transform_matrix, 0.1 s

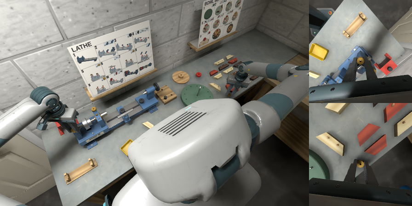R 329 -786 19, 0 1 -100, -77 -64 0, 23. L 559 208 196, -1 0 -100, 60 80 0, 24. Base. Camera 49 83 926, 47 -34 -82, -57 -82 1
right matrix: 0.644 -0.765 0.002 0.329 -0.765 -0.644 0.005 -0.786 -0.003 -0.005 -1.000 0.019; gripper: 0.023
left matrix: -0.802 0.597 -0.006 0.559 0.597 0.802 0.001 0.208 0.005 -0.003 -1.000 0.196; gripper: 0.024
base: 0.000 0.000 0.000

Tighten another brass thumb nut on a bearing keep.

right gripper: 0.000
left matrix: -0.802 0.597 -0.006 0.559 0.597 0.802 0.002 0.208 0.006 -0.002 -1.000 0.199; gripper: 0.039
